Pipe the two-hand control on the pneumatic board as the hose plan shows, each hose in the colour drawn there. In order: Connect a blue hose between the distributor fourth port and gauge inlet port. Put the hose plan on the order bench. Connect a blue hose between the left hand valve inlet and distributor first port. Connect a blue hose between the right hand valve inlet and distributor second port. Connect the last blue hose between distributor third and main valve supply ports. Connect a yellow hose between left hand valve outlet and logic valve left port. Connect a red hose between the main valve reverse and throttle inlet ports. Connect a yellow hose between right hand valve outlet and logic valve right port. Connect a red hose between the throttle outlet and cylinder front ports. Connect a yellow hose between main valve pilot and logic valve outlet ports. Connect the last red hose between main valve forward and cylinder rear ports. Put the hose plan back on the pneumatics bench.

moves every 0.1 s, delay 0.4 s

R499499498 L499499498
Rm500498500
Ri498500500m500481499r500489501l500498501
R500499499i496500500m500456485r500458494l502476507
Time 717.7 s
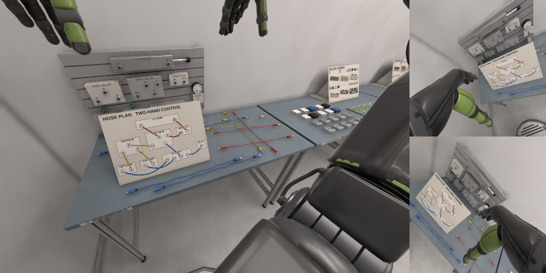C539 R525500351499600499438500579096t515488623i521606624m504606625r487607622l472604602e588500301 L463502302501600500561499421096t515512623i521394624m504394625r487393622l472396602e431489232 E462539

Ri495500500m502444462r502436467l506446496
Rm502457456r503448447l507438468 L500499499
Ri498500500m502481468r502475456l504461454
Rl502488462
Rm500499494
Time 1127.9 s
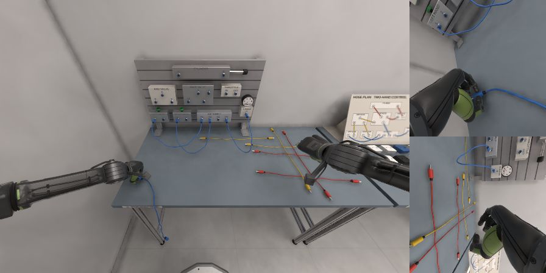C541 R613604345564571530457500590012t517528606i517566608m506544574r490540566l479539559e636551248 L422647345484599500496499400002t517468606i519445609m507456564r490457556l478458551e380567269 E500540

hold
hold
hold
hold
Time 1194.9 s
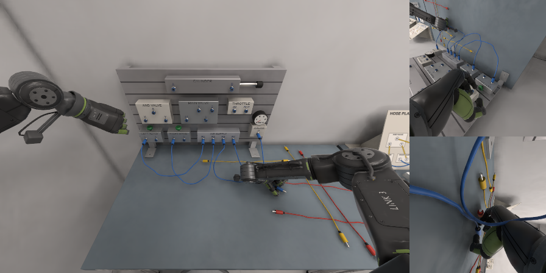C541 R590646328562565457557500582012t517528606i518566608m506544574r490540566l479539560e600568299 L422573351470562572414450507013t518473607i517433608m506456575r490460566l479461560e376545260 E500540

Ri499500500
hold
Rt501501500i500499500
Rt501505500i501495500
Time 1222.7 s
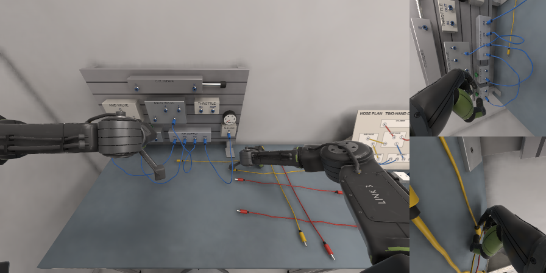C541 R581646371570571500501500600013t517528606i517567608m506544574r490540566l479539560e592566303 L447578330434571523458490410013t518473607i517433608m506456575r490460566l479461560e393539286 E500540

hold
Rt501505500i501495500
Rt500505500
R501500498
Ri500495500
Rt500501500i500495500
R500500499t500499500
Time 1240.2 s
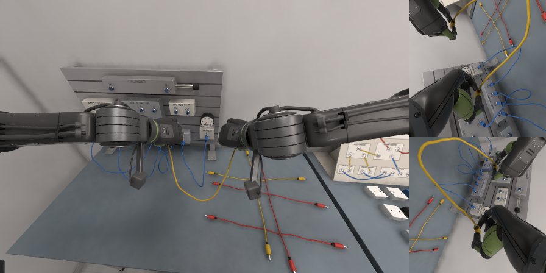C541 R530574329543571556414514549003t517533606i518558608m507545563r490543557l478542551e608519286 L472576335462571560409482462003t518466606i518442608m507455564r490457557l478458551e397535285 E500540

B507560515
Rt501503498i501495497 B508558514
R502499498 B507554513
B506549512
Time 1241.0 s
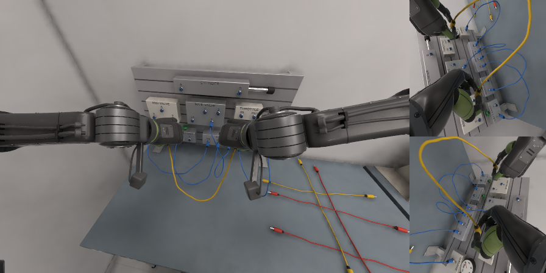C541 R531574329543571556414514549003t517533606i518558608m507545563r490543557l478542551e608519286 L472576335462571560409483462003t518466606i518442608m507455564r490457557l478458551e397535285 E500540

B503519504
B502511503
hold
hold
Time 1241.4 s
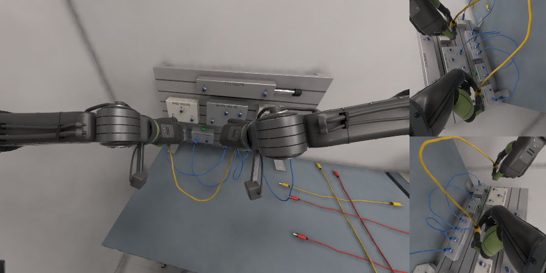C541 R531574329543571556414514549003t517533606i518558608m507545563r490543557l478542551e608519286 L473576335462571559409482462003t518466606i518442608m507455564r490457557l478458551e396535285 E500540

hold
hold
hold
hold
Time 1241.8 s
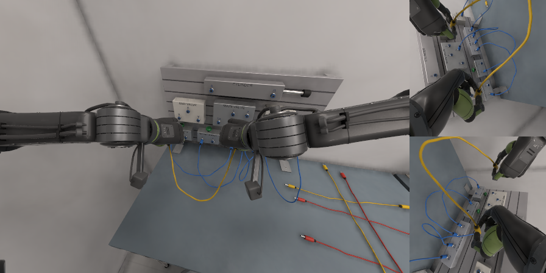C541 R531574329543571556414514549003t517533606i518558608m507545563r490543557l478542551e606519286 L473576335462571560409482462003t518466606i518442608m507455564r490457557l478458551e395534285 E500540

hold
hold
R500500500500499500500 L502502502500502501500
R498501501500498500500 L502507506500505503500
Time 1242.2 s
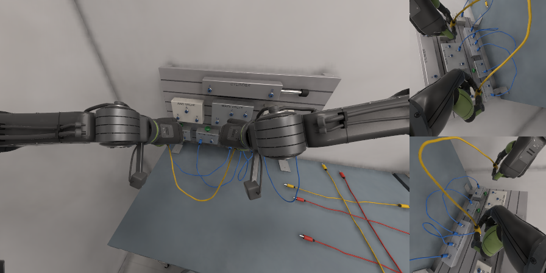C541 R531574329543571556414514549003t517533606i518558608m507545563r490543557l478542551e605519287 L472576335462571560409482462003t518466606i518442608m507455564r490457557l478458551e393535285 E500540

R496502502500497501500 L501513510499507504500
R494502503501496501500 L500516513499509505500
R494503504501496501500 L501518515499511506500
R493503504500495501500 L502519515499512506500
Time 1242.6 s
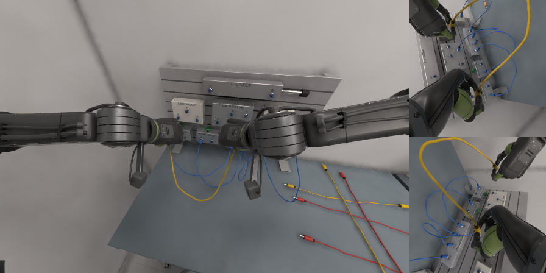C541 R530574329543571556414514548003t517533606i518558608m507545563r490543557l478542551e605519287 L472577335462570560409482463003t518466606i518442608m507455564r490457557l478458551e394535285 E500540

R493503504500495501500 L502520515499512506500t500495498i501506497m500500499
R493503504500495501500 L501520516499512506500t500494497i502507496r500500499
R493503504501495501500 L501520516499512506500t500493497i502508495
R493503504501495501500 L501520516499511506500t500492497i502509495
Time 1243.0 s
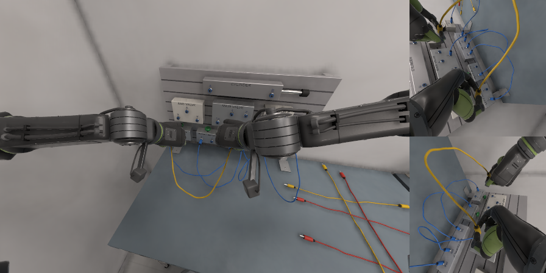C541 R528575331539571559411512544003t517533606i518558608m507545563r490543557l478542551e605521288 L473583341465569564406474476003t518466606i518442608m507455564r490457557l478458551e394538287 E500540

R493503504500495501500 L502520518499510505500t500491496i501510494
R493503504500495501500 L502520521499509503500t500494497i500507496e509505509
R493503504501495501500 L502520523499509502500t500497498i500505497
R493503504501495501500 L502520522498508502500t501496498
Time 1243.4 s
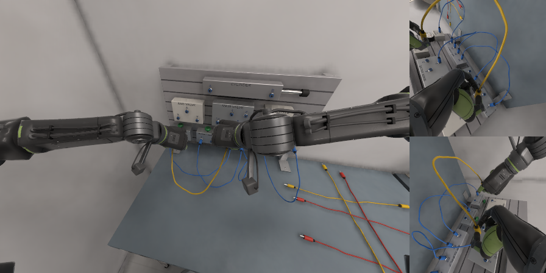C541 R525577333534571562408511537003t518533606i518558608m507545563r490543557l478542551e605523289 L474593349470567568406465493002t518466606i519442608m507455563r490457556l478458551e395542289 E500540

R493503504500495501500 L502520522498507502500
R494503504500495501500 L502519522499508501500
R494503504500495501500 L503518520499507501500
R494502503500496501500 L503516517499506501500
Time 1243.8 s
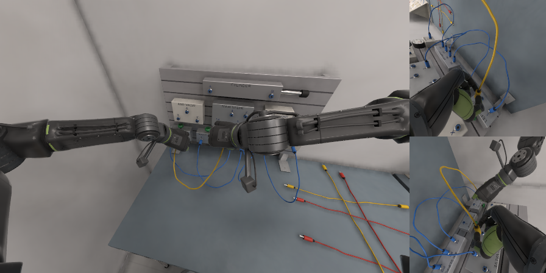C541 R521580336528571565405510530003t518533606i518558608m507545563r490543557l478542551e604526291 L475604359477567571409460508002t517466606i518442608m507455563r490457556l478458551e399545292 E500540

R496501502501497500500 L502511513499505501500m500500501
R497501501501498500500 L501506508500504501500
L500503503
L500500500
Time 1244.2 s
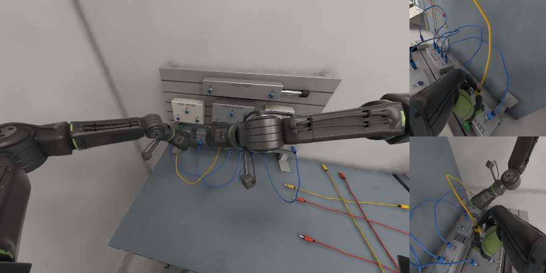C541 R518581338523571566403509523003t518533606i518558608m507545563r490543557l478542551e604528292 L476611368482568571411458518003t518466606i518442608m507455563r490457556l478458551e404549296 E500540

hold
hold
hold
hold
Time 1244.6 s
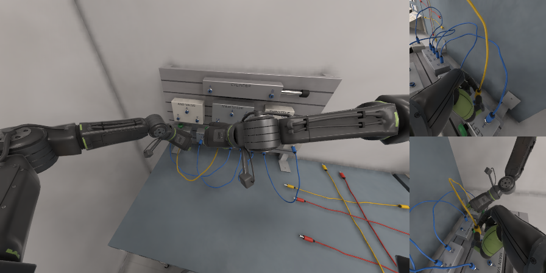C541 R516582339521571567403509521003t518533606i518558608m507545563r490543557l478542551e603528292 L476615372485569571413457523003t518466606i518442608m507455564r490457556l478458551e406552298 E500540

hold
L500499500499500500500
L501498502
L501498504499501500500
L501498504499501501500
L501498503499501501500
L501498503499501500500
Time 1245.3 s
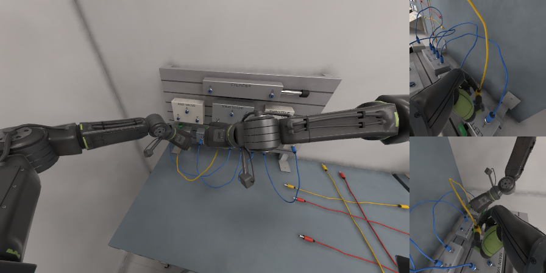C541 R516582339520571567403509521003t518533606i518558608m507545563r490543557l478542551e604528292 L476615372485569571413457523003t518466606i518442608m507455564r490457556l478458551e407552299 E500540

L501498502
L500499502
L500499501
L500499501
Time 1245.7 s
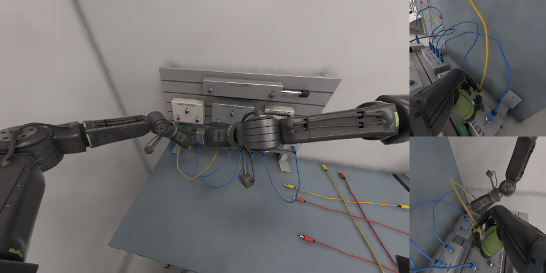C541 R516582339520571567403509521003t518533606i518558608m507545563r490543557l478542551e604528292 L477615374486570570413457525003t518466606i518442608m507455564r490457556l478458551e408552300 E500540

L500499501
L501499501
L501499501
L501499502
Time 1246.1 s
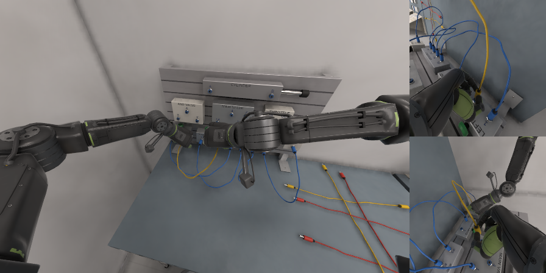C541 R516582339520571567403509521003t518533606i518558608m507545563r490543557l478542551e604528292 L477615376486571570413457526003t518466606i518442608m507455564r490457556l478458551e409553300 E500540

L500499502
L501499502
L501499502t499496498i501506497
Lt499495498i501507497m500500499
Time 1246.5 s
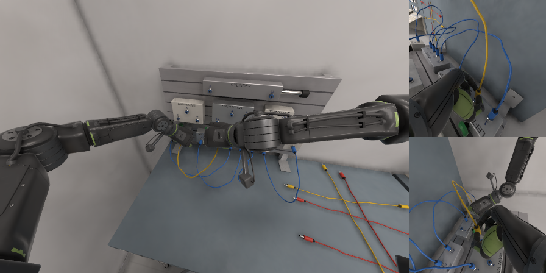C541 R516582339520571567403509521003t518533606i518558608m507545563r490543557l478542551e604528292 L477615377486571569413457526003t518466606i518442608m507455564r490457556l478458551e410553301 E500540

L500499499t499493497i501508496
hold
Li502508496
hold
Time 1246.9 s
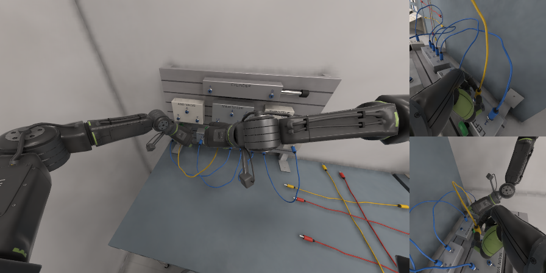C541 R516582339520571567403509521003t518533606i518558608m507545563r490543557l478542551e604529293 L477615378486571569413457526003t519466606i518442607m507455564r490457556l478458551e411553301 E500540

hold
hold
hold
L501498500
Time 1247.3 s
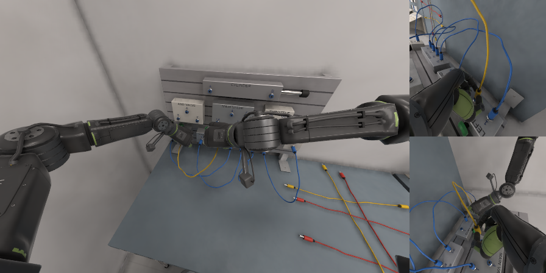C541 R516582339520571567403509521003t518533606i518558608m507545563r490543557l478542551e604529293 L477615377486570570413457526002t518466606i519442608m507455563r490457556l478458551e411553301 E500540

L501498501t500492496
L501498502t500490495i501510494
L501499503t500488494i501512493
L501499503t501486493i502513492
L501498503t501485492i503515491
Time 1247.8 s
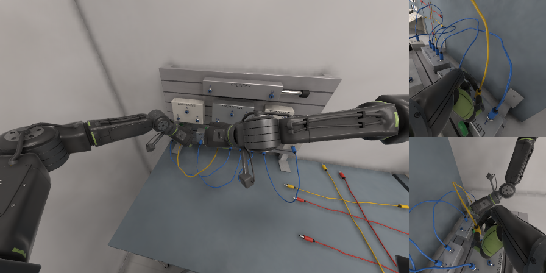C541 R516582339520571567403509521003t518533606i518558608m507545563r490543557l478542551e604528293 L477615377486571570413457526002t518466606i520443608m507455563r490457556l478458551e411553301 E500540

L501498503t501483490i504516489
L501498504t501482490i504517489
L501498504500500500500
L501498504
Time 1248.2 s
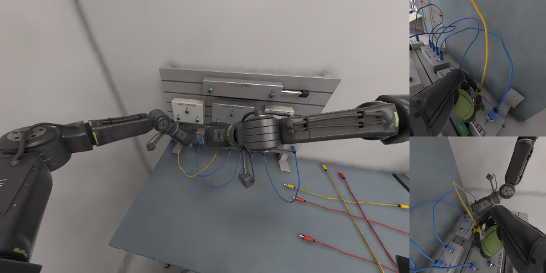C541 R516582339520571567403509521003t518533606i518558608m507545563r490543557l478542551e604529293 L477615378486571569413457526002t518466606i518442608m507455563r490457556l478458551e411554302 E500540

L501498505
L501498505
L501498506
L501498506
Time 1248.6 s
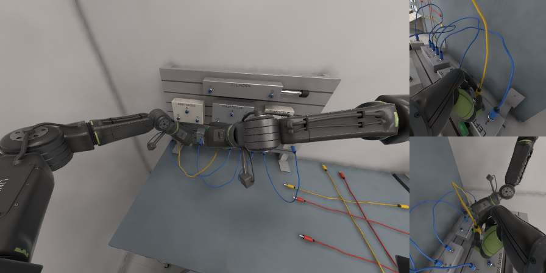C541 R516582339520571567403509521003t518533606i518558608m507545563r490543557l478542551e604529293 L478615379486571569413457526002t519466606i518443607m507455563r490457556l478458551e412554302 E500540

L501498506
L501498506
L501498505
L501498505
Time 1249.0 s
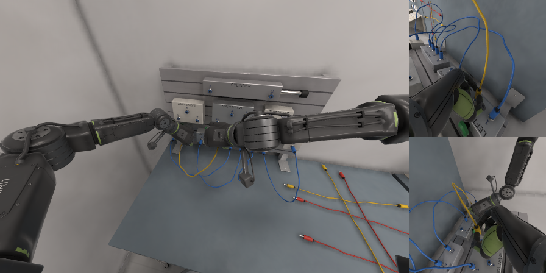C541 R516582339520571567403509521003t518533606i518558608m507545563r490543557l478542551e604529293 L478615380486571569413457526002t520466606i518443607m507455563r490457556l478458551e413554303 E500540

L501498506
hold
hold
L501498504t498482489
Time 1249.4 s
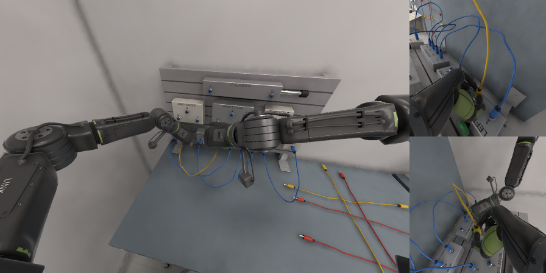C541 R516582339520571567403509521003t518533606i518558608m507545563r490543557l478542551e604529293 L478615380486571569414457526002t520466606i519443607m507455563r490457556l478458551e414554303 E500540

L500498503
L500498502
L500498501
L500498500
L500498499
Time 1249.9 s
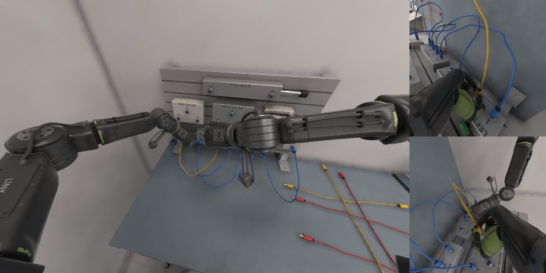C540 R516582340520571567403509521003t518533606i518558608m507545563r490543557l478542551e604529294 L478615381486571569413457526002t520466606i519443607m507455563r490457556l478458551e414555304 E500540

L499498498
L499498497
Rt499503498 L499498496
L499498495t498486492i503514492
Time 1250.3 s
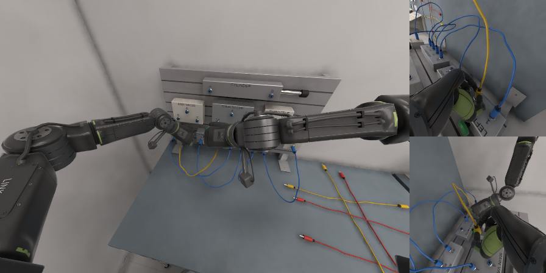C541 R516582339520571567403509521003t518533606i518558608m507545563r490543557l478542551e604529293 L478615380486571569413457526002t520466606i518443607m507455563r490457556l478458551e413554302 E500540

Lt498489494i503511494m500499499r500499499l500500499
Lt499487492i503513492
Lt500486491i502514490
Lt500484490i500515489
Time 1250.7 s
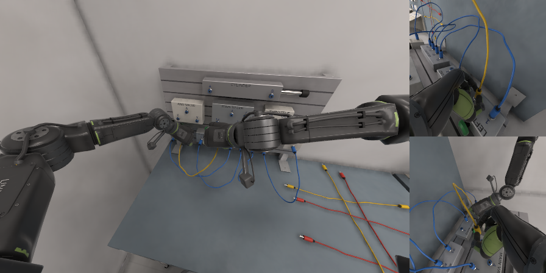C541 R516582339520571567402509520003t518533606i518558608m507545563r490543557l478542551e603528292 L478615379486571569413457526002t519466607i518442608m507455563r490457556l478458551e412554301 E500540

Lt502482489i503518487m500501501l500500501
hold
L501498497
L501498496
